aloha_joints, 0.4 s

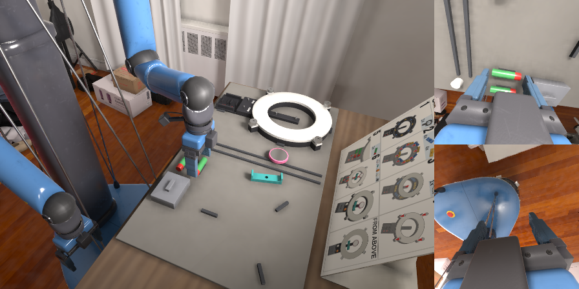R joints -2 -34 86 0 -52 2, 136 -214 554, 0 0 -100, 0 -100 0, 94. L joints -27 -4 113 0 -108 32, 367 69 800, 0 0 -100, 9 -100 0, 75. Torso joints 659. Base. Camera 658 -408 1393, -32 65 -69, 88 47 3
[-0.474, -0.076, 1.968, -0.002, -1.893, 0.561, 0.80, -0.034, -0.592, 1.500, 0.000, -0.909, 0.034, 1.00, 0.659, 0.000, 0.000, 0.000]

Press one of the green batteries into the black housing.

[-0.474, -0.080, 1.950, -0.002, -1.870, 0.561, 0.38, -0.034, -0.592, 1.500, 0.000, -0.909, 0.034, 1.00, 0.659, 0.000, 0.000, 0.000]
